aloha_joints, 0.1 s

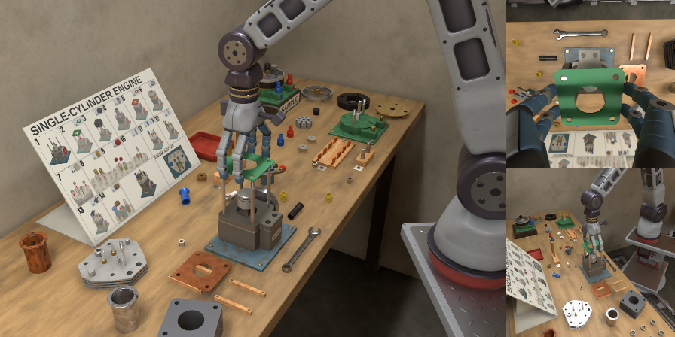R joints 24 18 114 1 50 -82, 719 -189 201, -1 1 -100, 54 84 1, 93, tips 18 -55 147, 18 54 146, -18 53 147, -18 -55 147. Torso joints 399. Base. Camera 752 757 761, -4 -85 -52, -100 5 0
[0.416, 0.310, 1.982, 0.013, 0.864, -1.428, 0.73, 0.018, -0.055, 0.147, 0.018, 0.054, 0.146, -0.018, 0.053, 0.147, -0.018, -0.055, 0.147, 0.399, 0.000, 0.000, 0.000]

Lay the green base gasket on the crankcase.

[0.414, 0.319, 1.998, 0.008, 0.833, -1.422, 0.61, 0.018, -0.053, 0.147, 0.018, 0.049, 0.147, -0.018, 0.048, 0.147, -0.018, -0.049, 0.147, 0.399, 0.000, 0.000, 0.000]
